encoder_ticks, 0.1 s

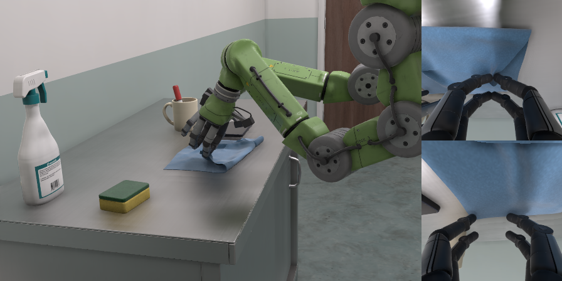R joints -41 57 5 40 155 72 77, 682 298 26, 55 37 -75, -56 83 0, 52, tips 18 -34 147, 18 34 147, -18 34 147, -18 -34 147. L joints 19 -18 67 85 121 137 52, 501 372 41, 38 25 -89, -58 81 -2, 0, tips 19 9 145, 18 -6 143, -18 -6 144, -18 5 144. Torso joints 638. Camera -566 916 400, 85 -45 -27, -48 -88 -4
1584,2696,2109,2504,3815,2866,2930,52,18,-34,147,18,34,147,-18,34,147,-18,-34,147,2262,1840,2816,3011,3425,3611,2635,0,19,9,145,18,-6,143,-18,-6,144,-18,5,144,638

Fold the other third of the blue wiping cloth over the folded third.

1583,2697,2106,2499,3814,2862,2931,53,18,-33,146,18,34,147,-18,34,147,-18,-33,147,2262,1842,2816,3008,3425,3612,2634,0,19,-2,140,18,7,137,-18,7,137,-18,-7,137,637
